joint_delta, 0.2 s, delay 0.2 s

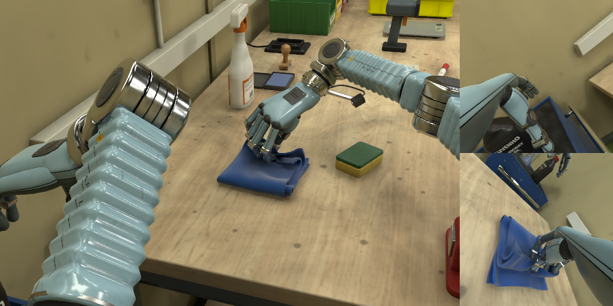R joints 34 81 -17 39 -52 83 78, 498 -569 41, 21 -14 -97, 57 82 1, 0, tips 15 79 124, 26 92 127, 6 94 127, -11 91 123, -27 93 106. L joints 93 37 -49 96 47 -98 66, 619 -16 228, 0 0 -100, -100 0 0, 108, tips 16 -23 126, 25 -155 127, 6 -155 127, -11 -156 122, -28 -156 103. Torso joints 352. Camera 234 366 605, 31 -81 -50, -94 -34 -4

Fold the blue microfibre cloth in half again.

R436533525538526442547533t502484503i499523500m501521500r500521500l499520500
